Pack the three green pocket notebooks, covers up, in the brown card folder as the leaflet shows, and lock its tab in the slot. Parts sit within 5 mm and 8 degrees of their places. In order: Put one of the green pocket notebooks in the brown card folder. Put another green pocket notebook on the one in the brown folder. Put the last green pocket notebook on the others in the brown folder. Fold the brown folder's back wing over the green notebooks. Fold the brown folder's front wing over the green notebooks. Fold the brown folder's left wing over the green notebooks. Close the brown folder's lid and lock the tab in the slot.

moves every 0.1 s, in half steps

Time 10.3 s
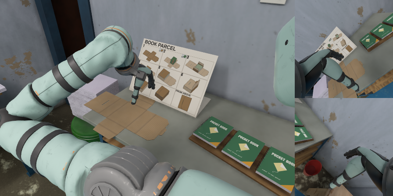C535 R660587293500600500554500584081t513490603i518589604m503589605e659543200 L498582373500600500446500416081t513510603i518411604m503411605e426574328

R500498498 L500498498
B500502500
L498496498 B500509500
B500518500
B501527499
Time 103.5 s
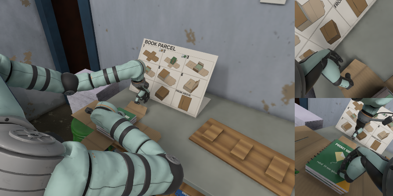C535 R467644403475595519560499580000t517532586i517541587m506538552e512603318 L493645442475591468445459427025t513487590i514435591m505464563e420602420

hold
L502500502
hold
hold
L494518498
L488532492498498498500
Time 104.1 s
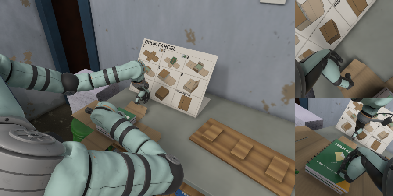C535 R467644403475595519560499580000t517532586i517541587m506538552e512603318 L493646442475591468445459427025t513487590i514435591m505464563e419602420

L486524489
L488512488
L487506485
L485498483e482514501
L485482485498500502500
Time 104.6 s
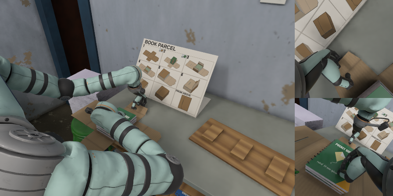C535 R467644403475595519560499580000t517532586i517541587m506538552e512603318 L489649437476592467445460427026t513487590i513434591m505464563e414607419

L480464487
L473448485496504502500i500502500m500500499
L465440481496508498500
L455446470498510492500i500502500
L449458464503510484500i500502500
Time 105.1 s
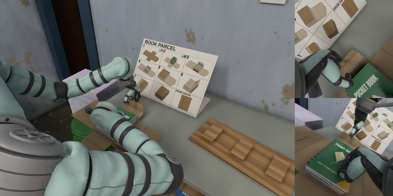C535 R467644403475595519560499580000t517532586i517541587m506538552e512603318 L480636431478592467440461430026t513487590i513433592m505463562e407612419

L449474462507512478500i500503500
L450490460509512474500
L457502468511510470500
L467510475511510468500
L475516483513506468500
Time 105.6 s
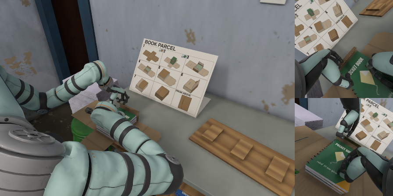C535 R467644403475595519560499580000t517532586i517542587m506538552e512603318 L469634422501598478426486434025t513487590i513436592m505463562e386623415

L480520489515504469500
L486522493515502469500
L492524498515500467500i499500500
L496524500517498467500i499499500
L498524500519498471500
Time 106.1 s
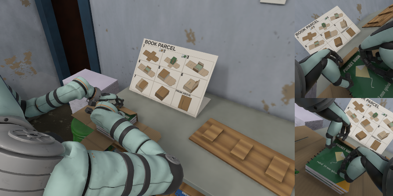C535 R467644403476595519560499580000t517532586i517542587m506538552e512603318 L466639420530595493426519435025t513487590i513436591m505463562e366627407

L502518504513498482500i499499500
R500526500 L506512506i499499500
R500520500t499504501i500500501m500499502 L506510506500500498500
R500512498t499499503i499506503m500498506 L504512506
R498504498500498500500t498491504i498514504m500500507 Lt501500501i499499501
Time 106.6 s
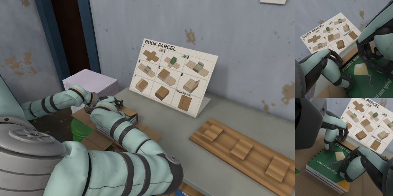C535 R467644403476595519560500580000t517533586i517543587m506537554e512603318 L466641421538592499429529436025t514487590i513435591m505463562e361628405

R498492498500498500500t498493504i498509504m500501507
R496468496t497487505i497515504m500500505e508486506
R496450494t498486503i498513502e512478510 L504510502t499500501
R498464496t499490501i499508500m500500501 Lt498501501
R498486498t500495500m500500501 Lt497501501
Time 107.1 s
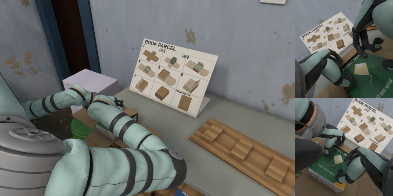C535 R466637402475595519560500580019t514518592i514562592m506536562e514600319 L466641421538593498429528436025t515486590i513434591m505463562e362628405

R500496498t500500499
Lt497501501
Lt497501501
R500498500 Lt496501501
R500498502 Li499501500
R500500502 Li500501500
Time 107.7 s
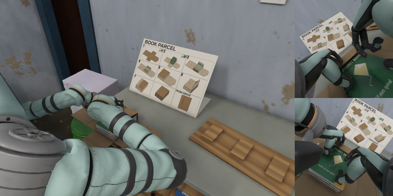C535 R466636402475595519560500580019t514518591i514562591m506536563e514600320 L466641421538593498429528436025t514486590i513434592m505463562e362628405

R500500502 Lt496501501
hold
hold
hold
R500494492504488492500t500498500i500501500
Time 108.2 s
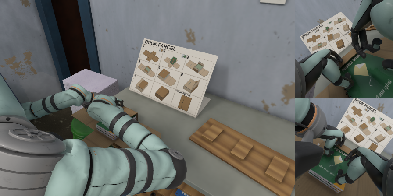C535 R466636402476595519559499581019t514518591i514562591m506536563e514600320 L466641421538593498429528436025t514486590i513434591m505463562e362628405

R499492484507476484500i500502500 Lt496502501
R495494478509472484500t500498500
R491496474509470486500t500498500i500502500
R487500469509468486500
R485502467509468486500t500498500i500501500
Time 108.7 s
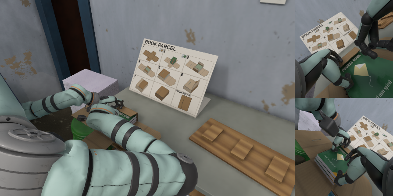C535 R464636395485596522533484593023t514515591i514564591m506536563e518597314 L466641421538593498429528436025t513487590i513435591m505463562e362628405

R483504467509470486500e517486477
R483504467508470488500i499501500e517484479 Lt496502501
R483506469508470488500e517486479
R483508469508468488500i500501500
R485510469508468492500
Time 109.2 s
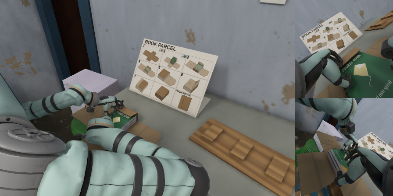C535 R460638386490596527502473596024t514514591i513565591m506536563e523594308 L466641421538593498429528436025t513486590i513435591m505463562e362628405

R485512471508468494500
R485512471508466494500
R485512471508466496500
R485514473508468496500 Lt497502501
R485516473508468494500
